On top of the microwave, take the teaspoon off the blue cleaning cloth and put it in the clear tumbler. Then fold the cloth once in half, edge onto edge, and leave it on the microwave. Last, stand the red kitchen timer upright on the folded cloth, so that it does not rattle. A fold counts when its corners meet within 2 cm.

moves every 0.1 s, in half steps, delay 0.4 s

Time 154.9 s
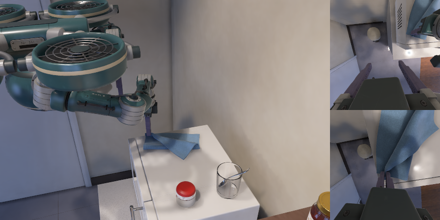C532 R479683496500600500498500400004e472618442 L449649526500600500525500403080e433602578

hold
hold
hold
hold
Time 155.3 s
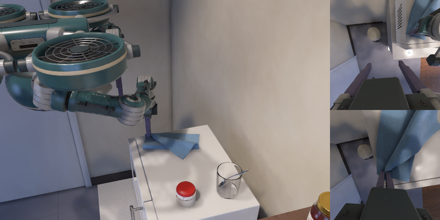C532 R479685497500600500497500400006e472619442 L449649526500600500525500403080e433602578

hold
hold
hold
R500476500500508500500
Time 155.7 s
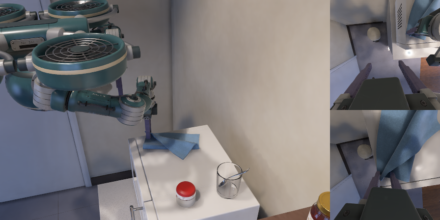C532 R479685497500600500497500400030e472619442 L449649526500600500525500403080e433602578

R504450497500516500500
R518436487500526500500
R535446471500534500500
R554468451500538500500
R567490438500540500500
R575504430500540500500
